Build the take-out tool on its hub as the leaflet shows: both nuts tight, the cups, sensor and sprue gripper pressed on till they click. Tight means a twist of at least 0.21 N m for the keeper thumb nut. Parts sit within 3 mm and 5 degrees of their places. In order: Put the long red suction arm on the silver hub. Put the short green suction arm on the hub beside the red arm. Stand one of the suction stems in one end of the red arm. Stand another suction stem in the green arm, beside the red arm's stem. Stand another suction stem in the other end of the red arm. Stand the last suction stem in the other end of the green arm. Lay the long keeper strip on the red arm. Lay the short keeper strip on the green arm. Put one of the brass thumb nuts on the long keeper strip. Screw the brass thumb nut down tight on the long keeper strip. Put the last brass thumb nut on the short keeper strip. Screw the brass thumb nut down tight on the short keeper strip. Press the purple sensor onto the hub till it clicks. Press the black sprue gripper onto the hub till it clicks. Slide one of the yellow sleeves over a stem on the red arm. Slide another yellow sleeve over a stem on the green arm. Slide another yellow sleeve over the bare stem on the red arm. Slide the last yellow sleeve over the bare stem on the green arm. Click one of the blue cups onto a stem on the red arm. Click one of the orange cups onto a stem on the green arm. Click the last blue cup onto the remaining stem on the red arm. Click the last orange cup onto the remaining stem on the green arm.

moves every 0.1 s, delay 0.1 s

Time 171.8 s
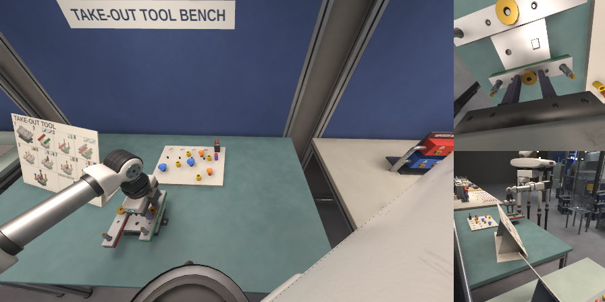C544 R435636318500600500498500600036e399567236

R500500500500447500500
R500500500500447500500
R500500500500447500500
R500500500500447500500e500499499
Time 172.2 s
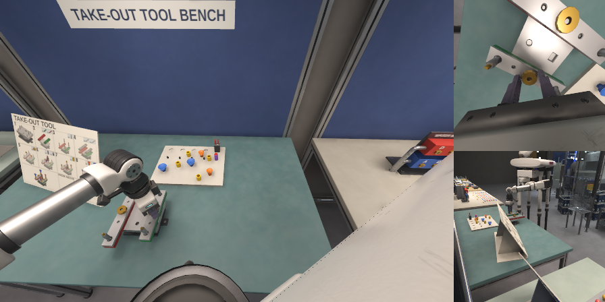C544 R435636318500600500427500569036e399564236

R500500500500447500500
R500500500500447500500
R500500499500448501500
R500500499500448501500
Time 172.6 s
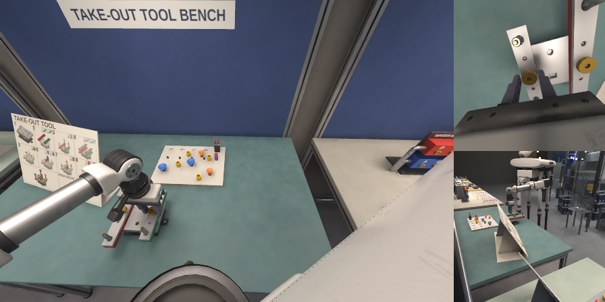C544 R435636318500600500400500496036e400562236

R500500500500447500500
R500500500500447500500
R500500500500447500500
R500500500500447500500
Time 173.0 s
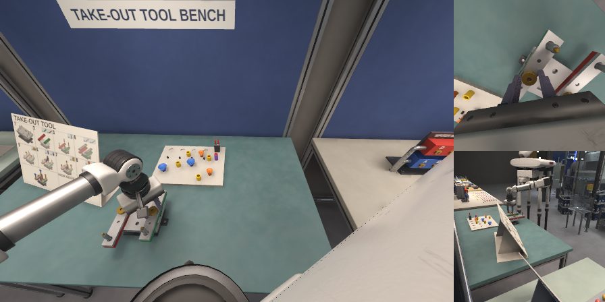C544 R435636318500600500433500426036e400559236

R500500500500447500500e501496500
R500500500500448500500
R500500500500448500500
R500500500500459501500
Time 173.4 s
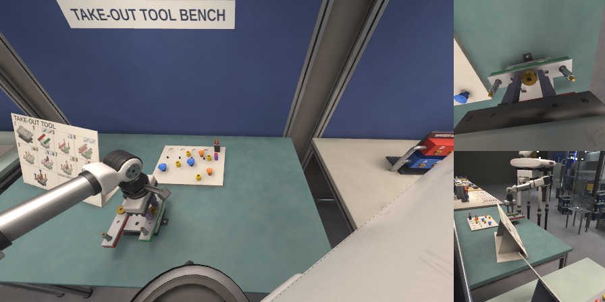C544 R435636318500600500506500400036e401556236

R500500500500480500500
R500500500500495500500
hold
hold
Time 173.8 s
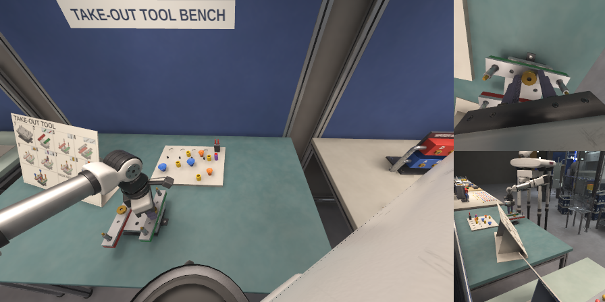C544 R435636318500600500542500409036e401554237

R500500500500500500464
hold
hold
hold
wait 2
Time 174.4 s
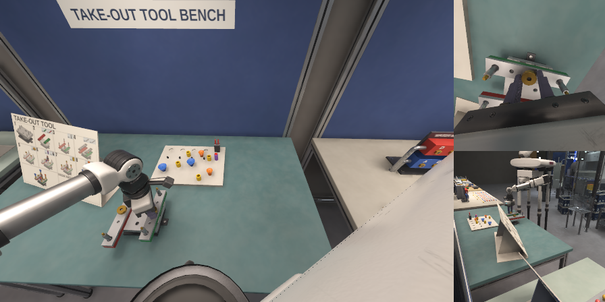C544 R435636318500600500542500409029e401554237

R501500500500512500500
R501500500500534500500
R501500500500549500500
R501500500500554500500
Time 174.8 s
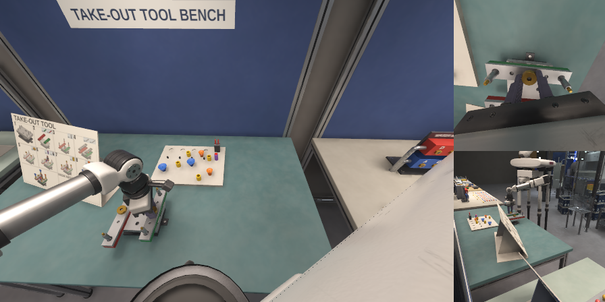C544 R435636318500600500520500402028e401555237

R500500500500555500500e497512497
R500500500500555500500
R501500500499555500500
R501500500499554500500
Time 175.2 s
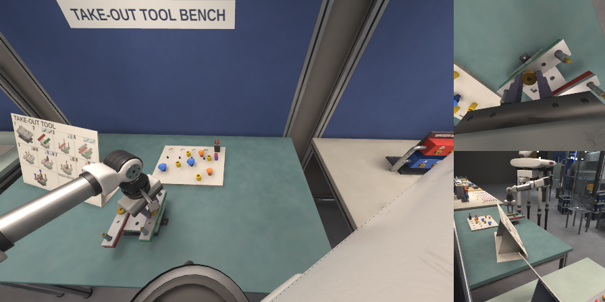C544 R435636318500600500443500418028e400559236

R501500500500554499500
R500500500500554499500
R500500499500554500500
R500500500500554500500
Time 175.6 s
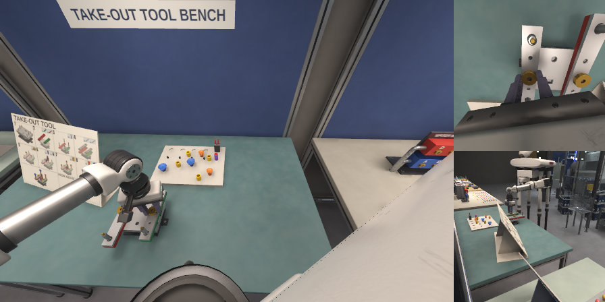C544 R435636318500600500401500485028e400561236

R500500500500554500500
R500500500500554500500e499509500
R500500500500554500500
R500500500500555500500
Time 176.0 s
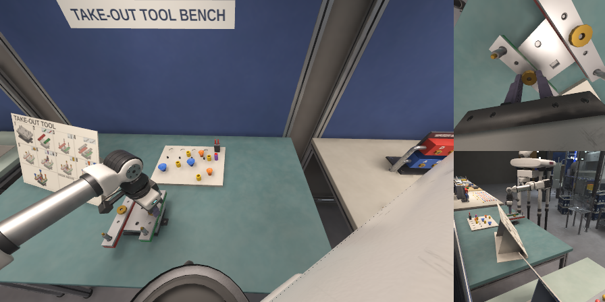C544 R435636318500600500421500562028e399564236

R500500500500555500500
R500500500500554500500
R500499500500554500500
R500499500500554500500
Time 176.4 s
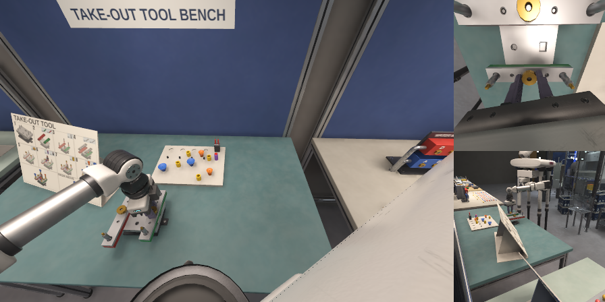C544 R435636318500600500492500600028e399566235

R500499500500554500500
R500499500500554500500
R500499500500554500500
R500499500500554500500
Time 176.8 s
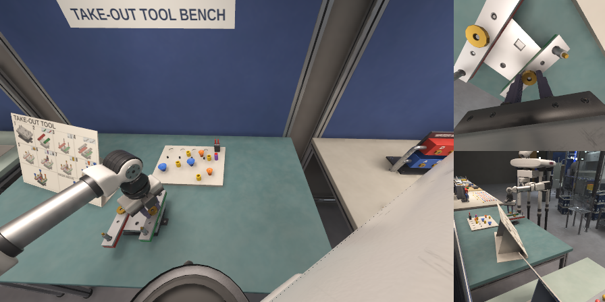C544 R435636318500600500567500574028e399568235

R500499500500542500500
R500499500500521500500
hold
hold
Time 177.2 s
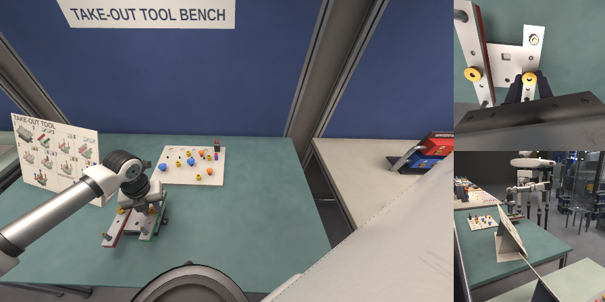C544 R435636318500600500596500527029e399569235

hold
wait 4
R500499500500508500500
R500499500500514500500
R500499500500511500500
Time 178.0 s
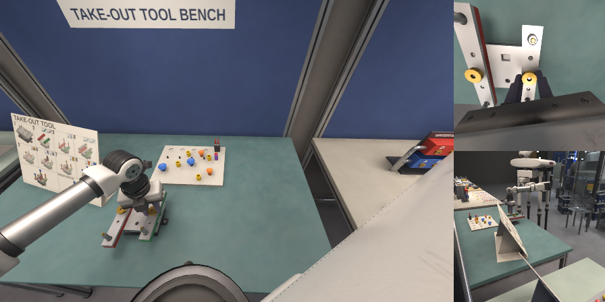C544 R435636318500600500597500522028e399569235

hold
hold
R500499500500502500512
hold
hold
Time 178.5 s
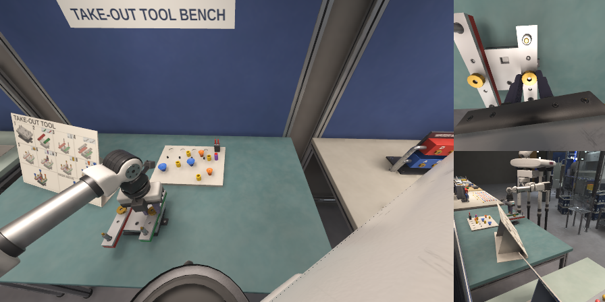C544 R435636318500600500599500514028e399569235

hold
hold
R500500500500500500500
R500497500
R501484501500499500500e500497500
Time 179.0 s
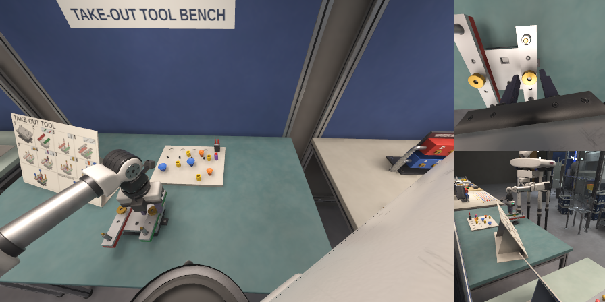C544 R435636318500600500599500513040e399569235

R503472505500496500500e501489506
R511470517500489500500
R520474530500483500500
R526484540500482500500
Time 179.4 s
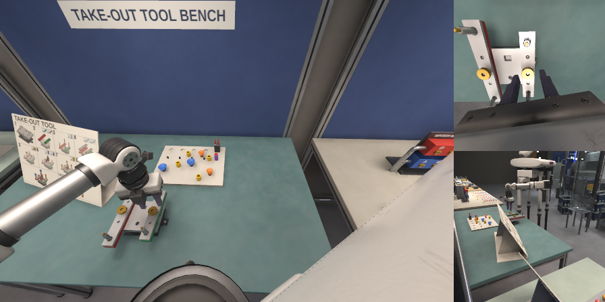C544 R438626322500600500598500521040e399565239

R528493543500484500500
R528500544500485500500
R528503544500486500500
R529506544500488500500
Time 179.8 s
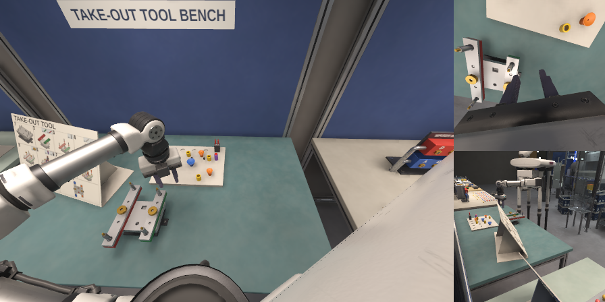C544 R450622339500600500589500545040e401560262

R528508544501488500500
R528510543501488500500
R528511543501488500500
R527513543501488500500
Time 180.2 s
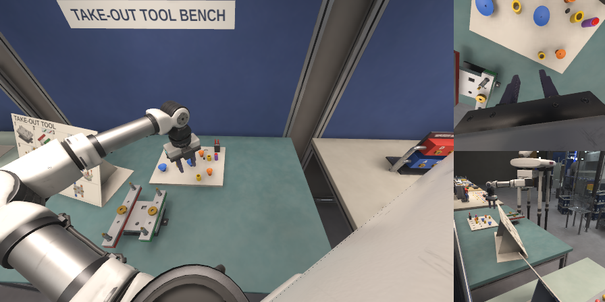C544 R463625358500600499579500561040e409561285

R527514543501488500500
R527515543501487500500
R527516542501487500500
R525517539501485500500
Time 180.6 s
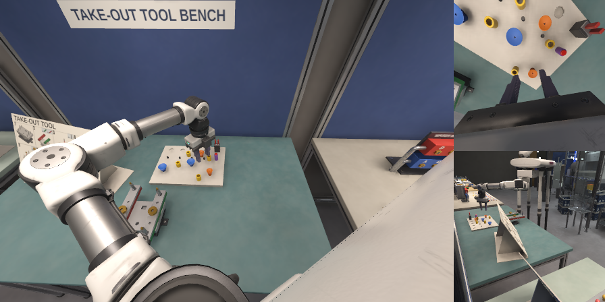C544 R475631377500600499566500575040e421564304

R522517535501485500500
R515515526501488500500
R509512516501492500500
R504507507
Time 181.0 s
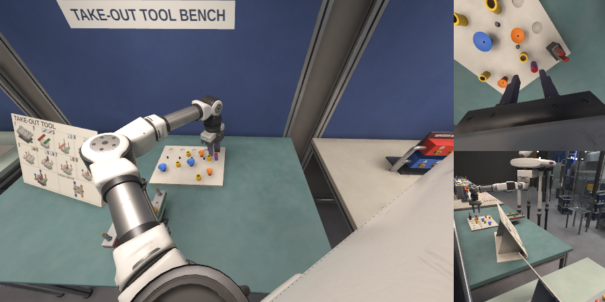C544 R485638391500600499550501587040e434569316

R501502502
hold
hold
hold
hold
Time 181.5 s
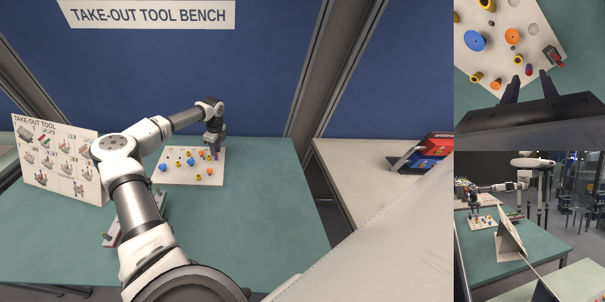C544 R486640393500600500547500588040e436570318

hold
R499500501
hold
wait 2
R501513499
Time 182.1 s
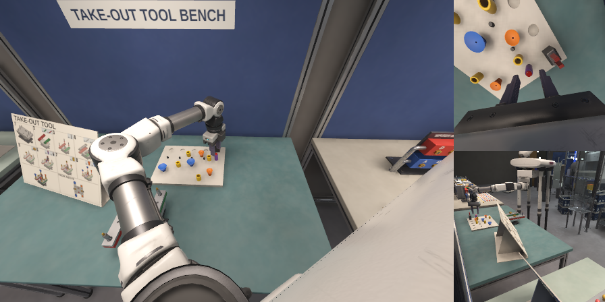C544 R486640393500600500547500588040e436570318

R501525499
R501525499
R500518499
R500510500
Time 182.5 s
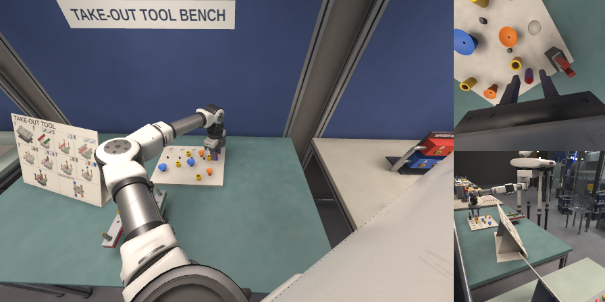C544 R486649393500600500547500588040e436574318

hold
hold
hold
R500500499499500500460
hold
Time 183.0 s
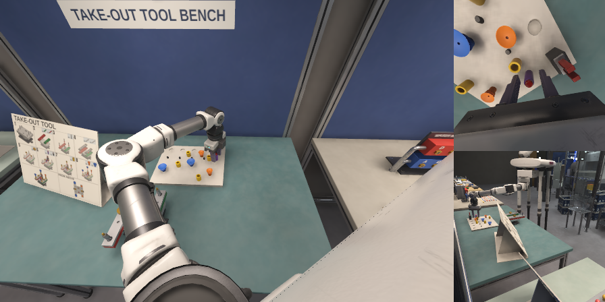C544 R486650393500600500547500588040e436576318

R500500500
hold
hold
hold
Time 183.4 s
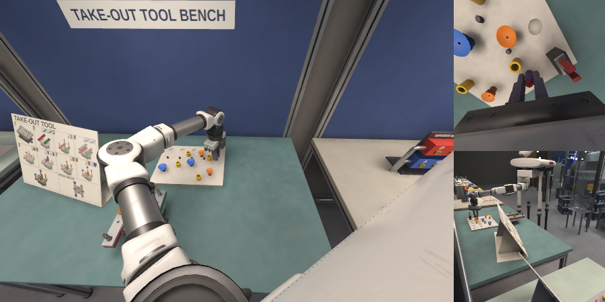C544 R486650393500600499547501588017e436576319

hold
hold
R500491500
R500476500
R496463494500498500500
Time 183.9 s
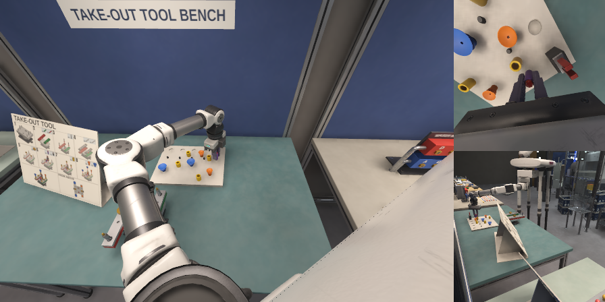C544 R486648393500600499547501588017e436575318

R489458484500496500500
R481461475500494500500
R475467468500494500500
R472473464499494500500
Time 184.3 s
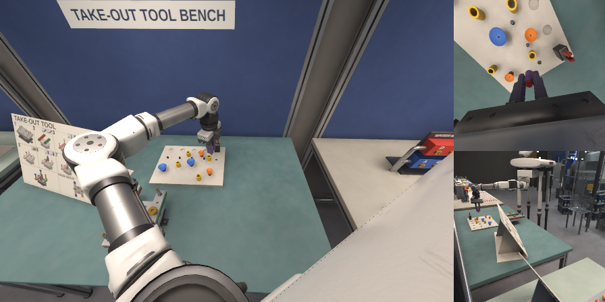C544 R480631385500600500541500591017e429565312

R471478461499494500500
R470481459499494500500
R469484458499495500500
R468487458499495500500
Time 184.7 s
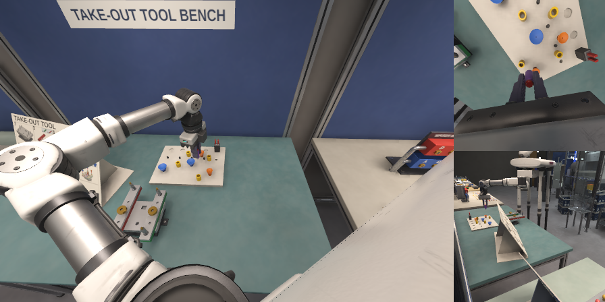C544 R467621368500600500533500594017e416558296

R468489458499495499500
R468492457499495499500
R468494457499495500500
R468496457499495500500
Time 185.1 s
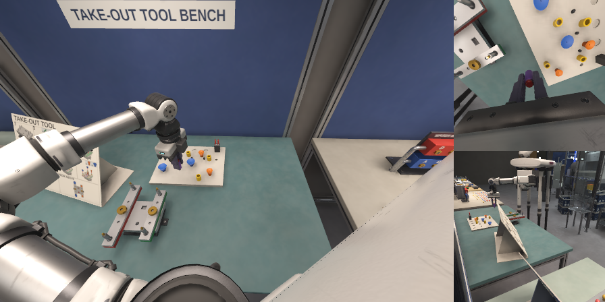C544 R453616350500600500526500597017e406554275

R467499457499495500500
R468502457500495500500
R468505458500495500500
R469510459499495500500
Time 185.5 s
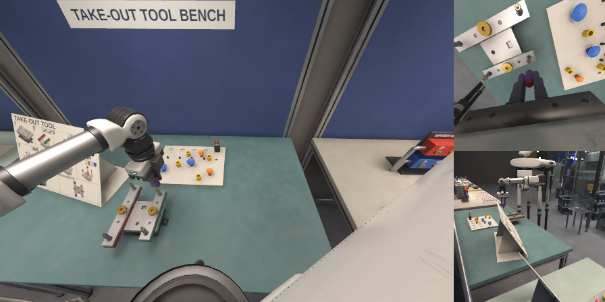C544 R438616332500600500518499598017e401554251

R470516460499494500500
R473523464500494500500
R478530471500494500500
R485532481500495500500
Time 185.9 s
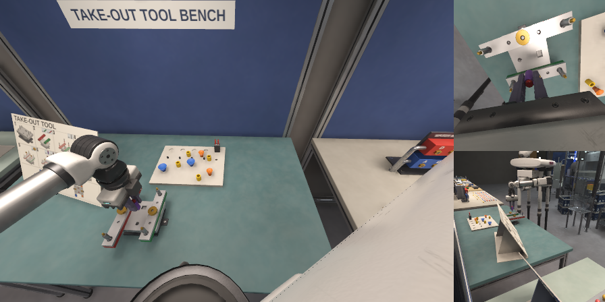C544 R425624315500600500510500600017e401558230

R493528490
R498518496
R499507499
hold
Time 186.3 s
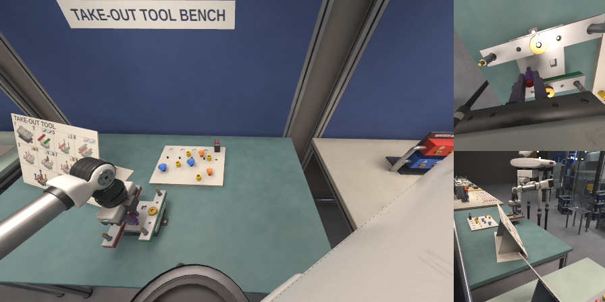C544 R422635311500600500507500600017e401564223

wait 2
R499503500
R499505500
R499507501
R500508501
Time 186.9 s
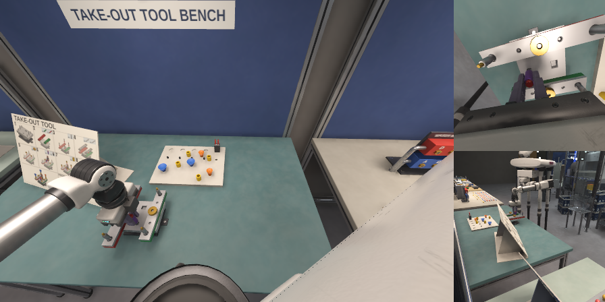C544 R422636311500600500507500600017e401564223

R500509500
R500509500
R500509500
R500509500
